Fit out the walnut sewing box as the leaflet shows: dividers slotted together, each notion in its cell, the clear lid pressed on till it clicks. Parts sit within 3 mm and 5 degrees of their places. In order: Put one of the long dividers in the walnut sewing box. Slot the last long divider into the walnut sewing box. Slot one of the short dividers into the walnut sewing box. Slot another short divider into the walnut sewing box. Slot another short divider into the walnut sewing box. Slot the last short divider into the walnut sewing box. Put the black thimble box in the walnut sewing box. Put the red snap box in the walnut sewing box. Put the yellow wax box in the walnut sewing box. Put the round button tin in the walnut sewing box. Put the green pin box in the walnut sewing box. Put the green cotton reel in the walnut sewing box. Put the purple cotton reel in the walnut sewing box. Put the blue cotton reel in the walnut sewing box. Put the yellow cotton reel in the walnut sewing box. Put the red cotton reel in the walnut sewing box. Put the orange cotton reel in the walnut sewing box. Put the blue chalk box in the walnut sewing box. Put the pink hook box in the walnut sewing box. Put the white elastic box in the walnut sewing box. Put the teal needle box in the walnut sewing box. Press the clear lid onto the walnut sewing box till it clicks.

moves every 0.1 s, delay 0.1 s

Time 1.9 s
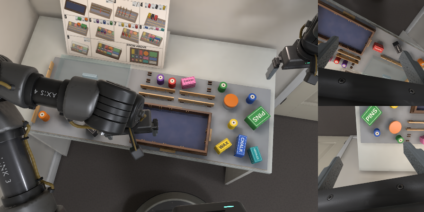C570 R590699347500600500400500492110e632622305 L476698302500600500400500492110e416618306

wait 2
B502500500
B505500500
B507500500
B508500500
B509500500
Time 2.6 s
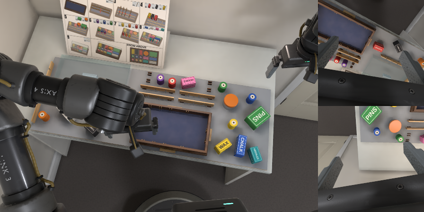C570 R590699349500600500400500492110e632622306 L476698303500600500400500492110e416618308

B509500500
B509500500
B509500500
B509500500
B507500500
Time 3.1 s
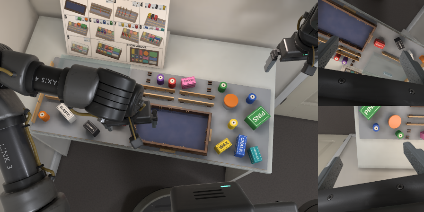C570 R590699354500600500400500492110e632622311 L476698308500600500400500492110e416618313

B505500500
hold
B501500500
B501500500
B502500500
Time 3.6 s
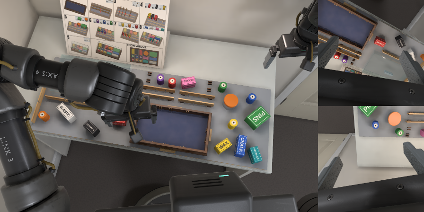C570 R590699356500600500400500492110e631622313 L476698311500600500400500492110e416618315

B503500500
B504500500
B504500500
B504500500
B505500500
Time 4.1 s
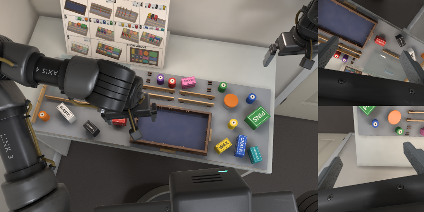C570 R590699358500600500400500492110e631622315 L475698313500600500400500492110e416618317

B505500500
B505500500
B504500500
B504500500
hold
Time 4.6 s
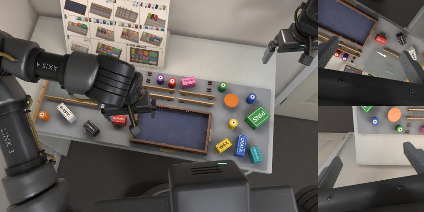C570 R589699361500600500400500492110e631622318 L475698315500600500400500492110e415618319

B502500500
hold
hold
R500501501 B499500500
B493500500
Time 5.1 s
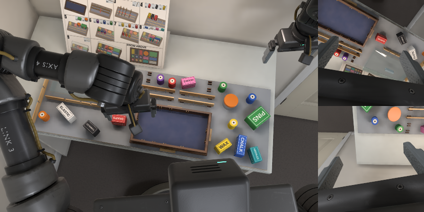C570 R589699361500600500400500492110e631622318 L475698315500600500400500492110e415618320

B489500500
hold
hold
hold
hold
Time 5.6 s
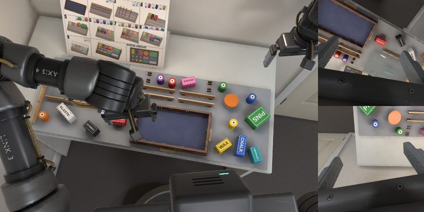C570 R590698357500600500400500492110e631622315 L476697312500600500400500492110e416618317

hold
hold
R500498497
hold
hold
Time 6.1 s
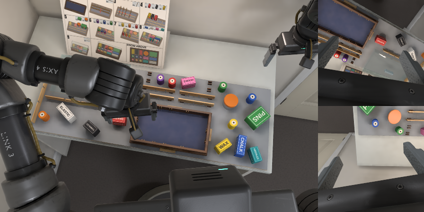C570 R590699358500600500400500492110e631622316 L476698313500600500400500492110e416618317

hold
hold
hold
hold
hold
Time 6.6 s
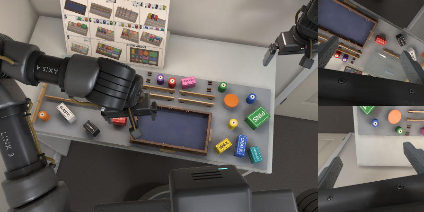C570 R590699358500600500400500492110e631622316 L475698313500600500400500492110e416618317

L494503504500497500500e495497496
L488507508500493500494e489494493
L482511512500489500500e485492490
L477514515500486500494e483492488
L473516517500484500500e482494487
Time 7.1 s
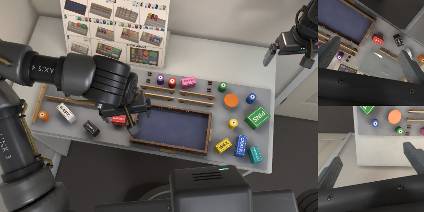C570 R590699358500600500400500492110e631622316 L471700316500600500401500483104e412616315

L471516519500483500495e480501490
L471517519500483500500
L471518519500483500495
L471519520501482500500
L471518520501482500495
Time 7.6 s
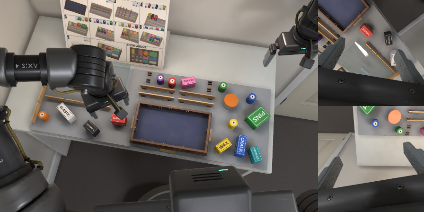C570 R590699358500600500400500492110e631622315 L457709326500600499411500455089e401619311

L470518520501482500500
L470518520500483500495
L470518520500483500500e486513495
L470518520500482500496
L470517520501482501500
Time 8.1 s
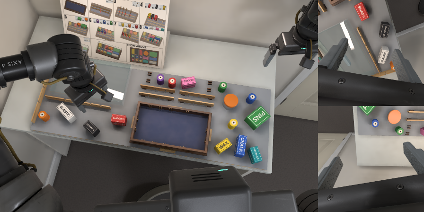C570 R590699358500600500400500492110e631622315 L441719336500600499429500429079e392628308

L470517519501482501495
L470518519500483500500
L471518520500483500495
L471518520501482500500
L472517520501482500496
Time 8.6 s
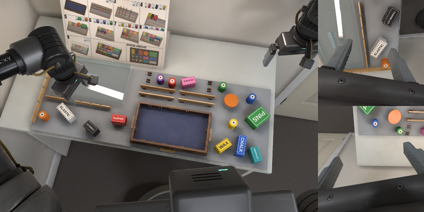C570 R590699358500600500400500492110e631622316 L426728346500600499455499410065e387636307

L475515517501485501500
L479512514500487501500
L484509511500490500500
L490506508501494500500
L495503504501497500500
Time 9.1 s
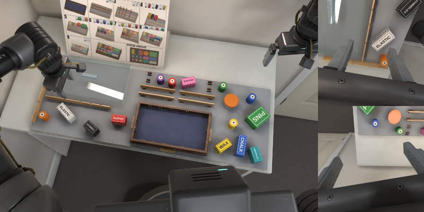C570 R590699358500600500400500492110e631622316 L414736355500600499480499402061e385642307

L499501501500499500503
L500500499
hold
L500499500500500500496
hold
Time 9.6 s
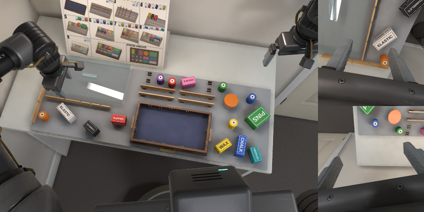C570 R590699358500600500400500492110e631622316 L413736356500600500483500401064e385642307

hold
hold
L500505500501501500479
L500510501501501500460
L500516500500501500467
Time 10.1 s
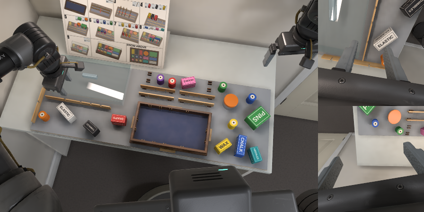C570 R590699358500600500400500492110e631622316 L413738356500600500482500402039e385643307

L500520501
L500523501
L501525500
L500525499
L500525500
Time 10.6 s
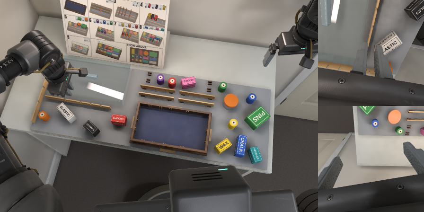C570 R590699358500600500400500492110e631622316 L413749356500600500482500402013e386649309

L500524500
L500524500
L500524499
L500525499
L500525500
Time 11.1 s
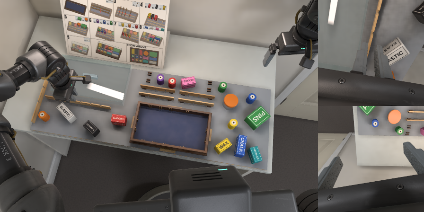C570 R590699358500600500400500492110e631622316 L413762356500600500482500402013e388657311

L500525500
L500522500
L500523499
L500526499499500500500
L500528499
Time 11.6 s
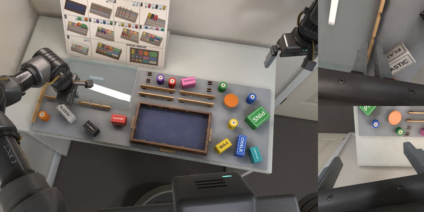C570 R590698357500600501400500492110e631622316 L413767356500600503482503402013e389663312

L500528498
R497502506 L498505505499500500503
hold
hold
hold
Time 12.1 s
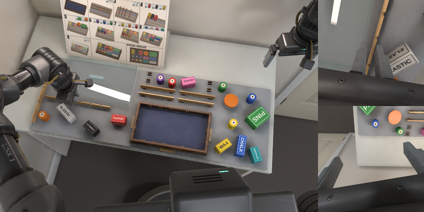C570 R590699358500600500400500492110e632623316 L412767358500600504482504402015e389662311

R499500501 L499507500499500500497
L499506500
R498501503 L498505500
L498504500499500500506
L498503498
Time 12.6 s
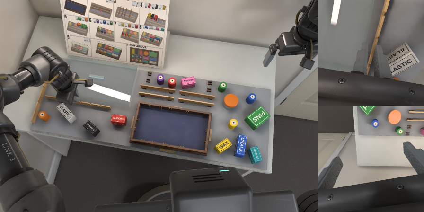C570 R590699358500600500400500492110e631622316 L413767358500600504482504402012e389662311

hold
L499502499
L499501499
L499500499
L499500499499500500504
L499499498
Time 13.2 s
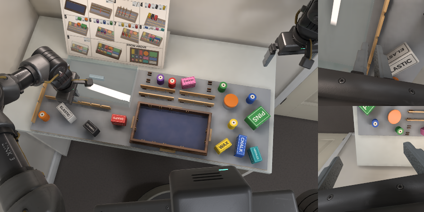C570 R590699358500600500400500492110e631622316 L412767358500600503481503402012e389662311

L500498498498500500500
L500497497497500500500
R501500500 L501496498498500500496
L501496498499500500500
L500496497499500500500
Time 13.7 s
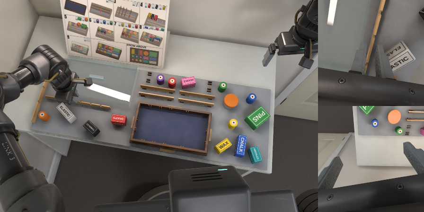C570 R589699358500600500400500492110e631622316 L412766357500600500481500402016e389661311

R500500499 L500497497499500500506
hold
hold
L500500500
hold
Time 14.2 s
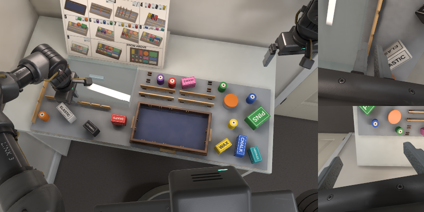C570 R590699358500600500400500492110e632622316 L412765356500600499481499402012e389660311

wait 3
R499500500 L499501499
L500502499
L500504499
R500500500 L500504500501500500500
L500505500
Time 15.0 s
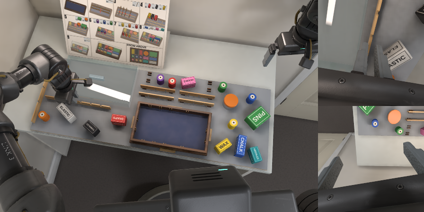C570 R589699358500600500400500492110e631622316 L412765356500600499481499402012e389661311

L500505500
L500505500
L500504500
L500503500
L500502500
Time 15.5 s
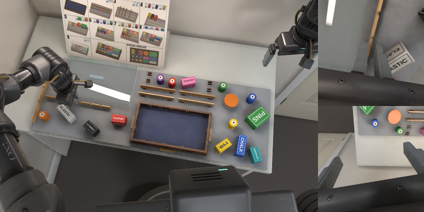C570 R589699358500600500400500492110e631623316 L412768356500600500481500402012e389663311

hold
hold
hold
L500502500
L500503500
L500505500
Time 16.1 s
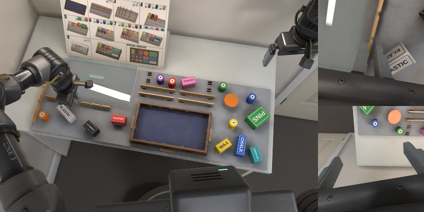C570 R589699358500600500400500492110e631623316 L412769356500600500481500402012e389663311

L500505500
L500506500
L500507500
L500507500
L500506500
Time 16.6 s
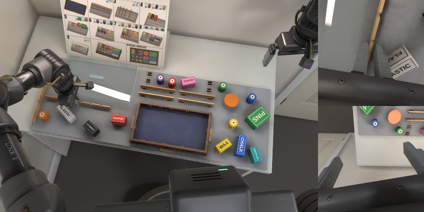C570 R589699358500600500400500492110e631623316 L412772356500600500481500402012e390665312

L500504500
hold
hold
hold
L500500500500499500488
hold
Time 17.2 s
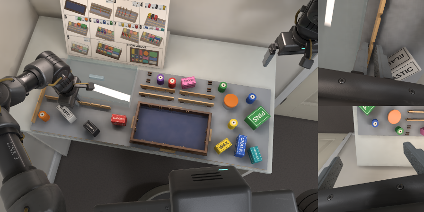C570 R589699358500600500400500492110e631623316 L412774356500600500481500402012e390666312

L500500499500500500500
hold
L500500500
hold
hold
hold
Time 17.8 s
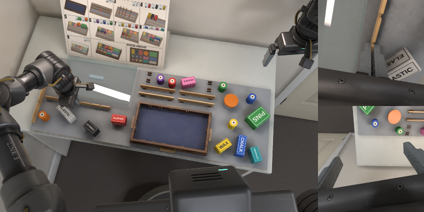C570 R589699358500600500400500492110e631623316 L412774356500600500482500402003e390667312

L500493500
L500486500
L500478500
L500472499
L500467500
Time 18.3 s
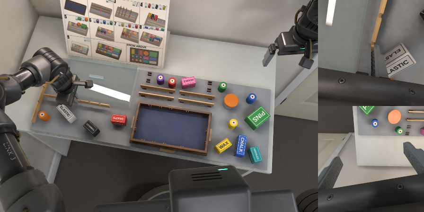C570 R589699358500600500400500492110e631623316 L412767356500600500482500402003e389663311

L502466500500499500500
L508470498500494500500
L514477495500488500500
L519485494499485500500
L521492494499483500500
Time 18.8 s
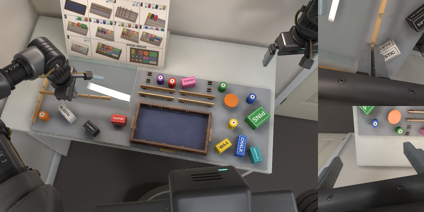C570 R589699358500600500400500492110e631623316 L416752355500600501493501400003e386654309

L523496494500482500500
L522497493500481500500
L521497494500482500500
L520499494500482500500
L520500495500482500500
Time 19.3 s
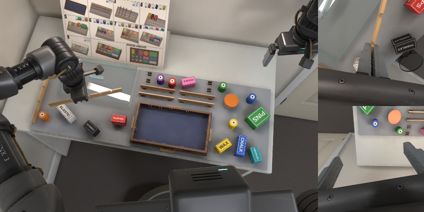C570 R589699358500600500400500492110e631623316 L427750352500600500525500403003e389654312

L519501495500481500500
L519500495500482500500
L518500495500482500500e509501506
L519500496500482499500
L519500496500481499500
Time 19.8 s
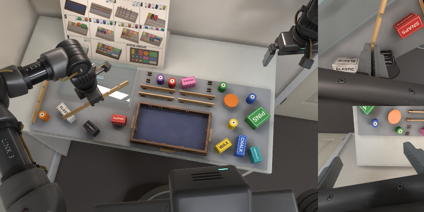C570 R589699358500600500400500492110e631622316 L437750349500600500556500417003e393656315

L519501495500481500500
L518500495500482500500
L519500495500482500500e512497508
Re499502500 L518500495500482500500e514493508
L518500495500482500500
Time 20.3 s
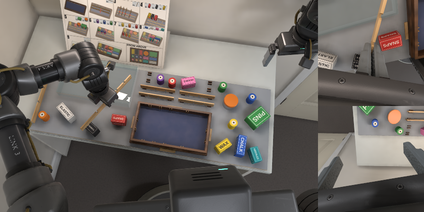C570 R589699358500600500400500492110e631622316 L447751347500600500580500440003e398657318

L518499495500481500500
L518501494500481500500
L518500495500482500500
L519500495500482500500e515497508
L519500495500482500500e517491508
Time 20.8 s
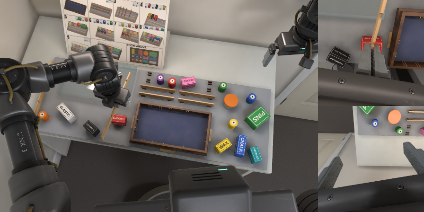C570 R589699358500600500400500492110e631623316 L456751344500600500595500469003e405658321

L519500495500482500500
L519500495500481500500
L519500495500481500500
L518500495500482500500
L518500495500482500500e516498506
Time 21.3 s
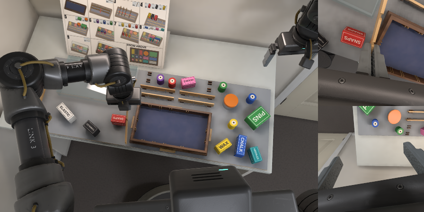C570 R589699358500600500400500492110e631623316 L466751342500600500600500503003e413657325

L518501495500482500500e518493506
L518500495500482500500
L519500495500482500500
L519500495500482500500
Re500500500 L518500496500482499500e516502504
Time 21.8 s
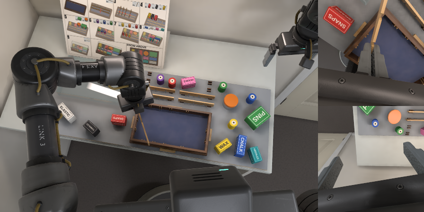C570 R590699358500600500400500492110e631623316 L476751339499600500594501535003e422657328

Re500500500 L518500495500481499500e517496504
L518500495500481500500e519493505
L519500495500482500500
L518500496500482500500
L518500495500482500500
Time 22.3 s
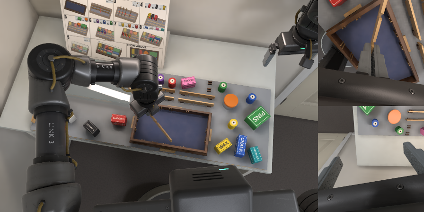C570 R590699358500600500400500492110e631622316 L485751337500600500577500563003e431656330

L519500495500481500500
L518500494500481500500e518502503
Re499501500 L519500495500482500500e519497502
L518500495500482500500e520493502
L518500495500482500500
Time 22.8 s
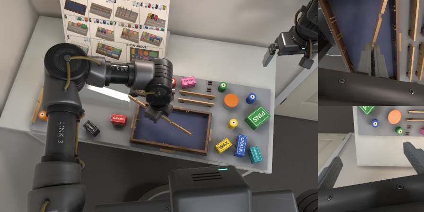C570 R589699358500600500400500492110e631623316 L495752334500600500552500586003e439657331

L519500495500482499500
L518501495500482499500
L516507496500483500500
L514514496500485500500
L509520497500491500500
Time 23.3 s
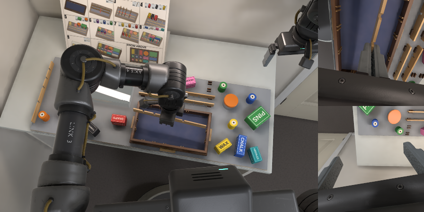C570 R589699358500600500400500492110e631622316 L504754332500600500522500597003e448659331

L504522498
L500518500
L499513500
L499506500
hold
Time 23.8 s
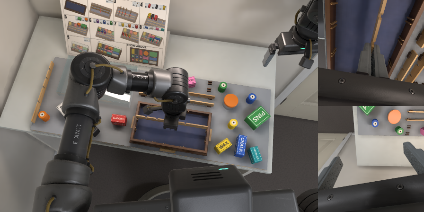C570 R589699358500600500400500492110e631622316 L506762331500600500517500599003e451667330

L500500500
L501500500
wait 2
L499500500
L500501500
L500503500
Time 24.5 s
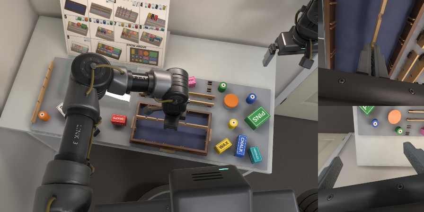C570 R589699358500600500400500492110e631622316 L506763331500600500517500599003e451667330

L501504500
L501504500
L501503500
hold
hold
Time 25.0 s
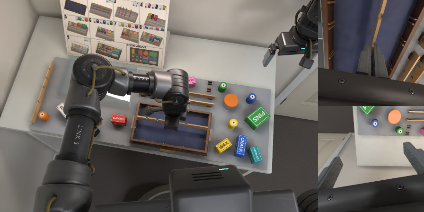C570 R589699358500600500400500492110e631622316 L506764331500600500517500599003e452669330

L500500500
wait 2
L499501500
L499503500
L499504500
L500504500501500501500e503499500
L500504500
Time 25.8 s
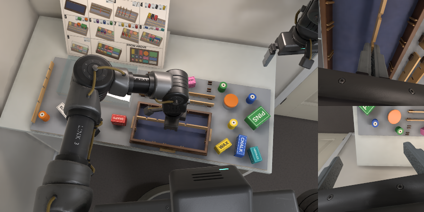C570 R589699358500600500400500492110e631622316 L506766332500600500517500599003e452669330

L500503500500500500500
L500502500
hold
hold
hold
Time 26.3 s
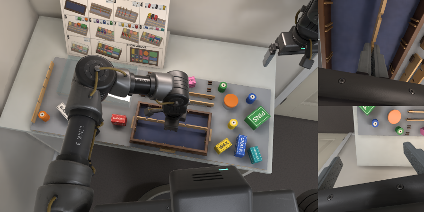C570 R589699358500600500400500492110e631622316 L506767332500600500517500599003e453670330

hold
L500501500
L501502500
L501504500
L500505500
L499505499
